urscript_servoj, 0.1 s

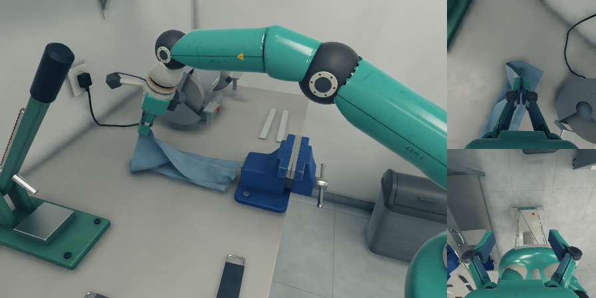R joints -38 49 57 -16 87 41, 500 76 1130, 0 0 -100, 0 -100 0, 96. L joints 82 38 41 -2 53 34, 153 889 1039, 8 46 -88, 89 37 28, 2. Torso joints 583. Camera -375 518 1418, 78 24 -58, 31 -95 2
servoj([-0.6669, 0.8534, 0.9881, -0.2725, 1.5244, 0.7104]) # right
rq_move(0) # right
servoj([1.4239, 0.6572, 0.7171, -0.0346, 0.9328, 0.5961]) # left
rq_move(250) # left
set_torso([0.583])

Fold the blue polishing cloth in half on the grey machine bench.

servoj([-0.6669, 0.8556, 0.9845, -0.2725, 1.5261, 0.7101]) # right
servoj([1.4130, 0.6760, 0.6972, -0.0233, 0.9119, 0.6250]) # left
rq_move(255) # left
